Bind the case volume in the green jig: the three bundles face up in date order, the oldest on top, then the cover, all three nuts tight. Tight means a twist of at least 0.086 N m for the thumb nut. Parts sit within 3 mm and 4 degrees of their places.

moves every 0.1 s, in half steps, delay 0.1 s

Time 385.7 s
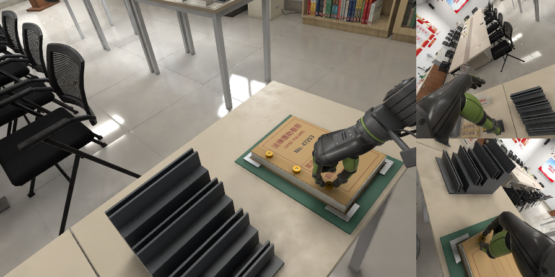C541 R544628347499600500402500518003t515534624i516562625m506544566r490542558l479541553e632543363 L461506304500600500584500446096t515512623i521394624m504394625r487393622l472396602e471508234

R501500497
R501500497
R500500496
R502500495
R503500497t501505499i501494498
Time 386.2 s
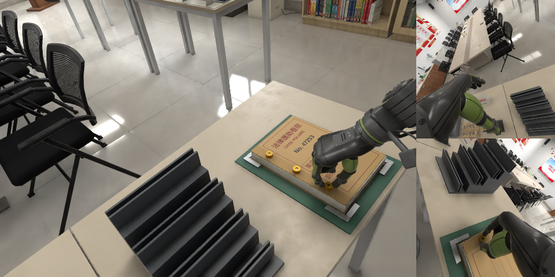C541 R544629347499600500402499518003t515534624i516562626m506544566r490542558l479541553e632543363 L461506305500600500584500446096t515512623i521394624m504394625r487393622l472396602e471508234

R503500497i501493498
R501496497t502507498i501491497m500500499r500501499l500500499
Rm500501498r500501498l500501498
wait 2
R500498496m500500499
hold
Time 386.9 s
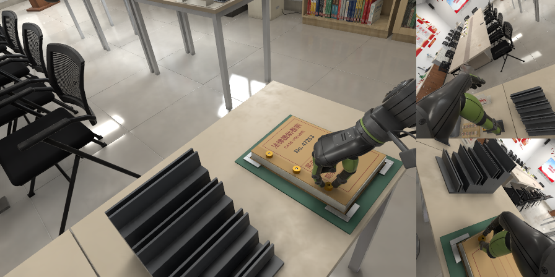C541 R544629347500600500402500518003t515535624i515562625m506545564r490543556l479542551e632543363 L461506304500600500584500446096t515512623i521394624m504394625r487393622l472396602e471508234

Rt501504499i501495499
Rt500501500i500499500
Rt500498500i500502500m500500501
Rt501497500i500503500
R501498497t501497500
hold
Rt500498500m500499504r500499502l500499501
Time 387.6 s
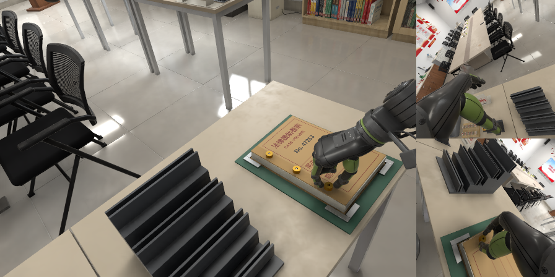C541 R544629347500600500402500518008t515532624i515565626m506545564r490543556l479542551e632543363 L461506304500600500584500446096t515512623i521394624m504394625r487393622l472396602e471508234

Rt500498500m500500506r500497504l501497503
Rt500497501m500500506r500498506l500498505
R497498497m500499505r500499504
Rt500499500m500499504r500500505l500500505
Rm500499503r500500504
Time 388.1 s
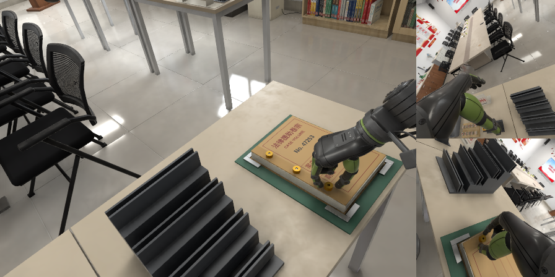C541 R543629347499600500402500518011t515528625i515566626m506544571r490540562l479539556e631543363 L461506304500600500584500446096t515512623i521394624m504394625r487393622l472396602e471508234

Rm500500502
Rl500500501
hold
Rt500504500i500494500
hold
Ri501494500
